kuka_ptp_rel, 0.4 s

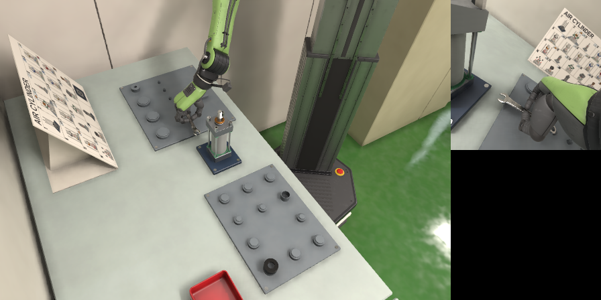R joints -31 43 83 -40 84, 251 -525 21, -1 1 -100, 54 -84 -1, 0, tips 18 35 107, 19 56 108, 7 45 65, -10 42 58. Torso joints 941. Base. Camera 1076 -363 881, -64 -3 -77, -8 100 3

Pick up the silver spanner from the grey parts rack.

PTP_REL {A1 -2.49, A2 3.37, A3 5.50, A4 -4.54, A5 -1.28}
GRIP(0.0)
